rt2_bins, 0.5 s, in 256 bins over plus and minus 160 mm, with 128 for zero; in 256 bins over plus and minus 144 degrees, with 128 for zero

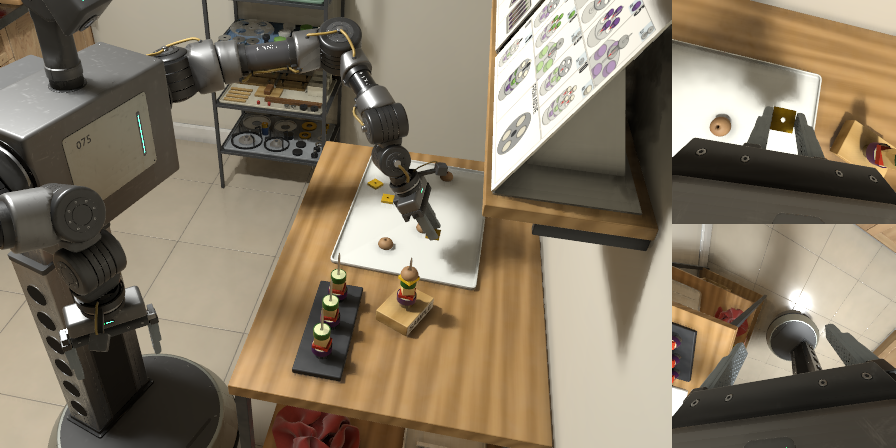R 402 -309 224, 0 0 -100, -57 -82 0, 110. L 673 396 97, 54 12 -83, 23 -97 0, 31. Base. Camera 1005 -741 1053, -35 69 -63, 88 48 3

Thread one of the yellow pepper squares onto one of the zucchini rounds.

0 128 128 128 128 128 128 0 107 50 176 128 128 129 205 128 128 128
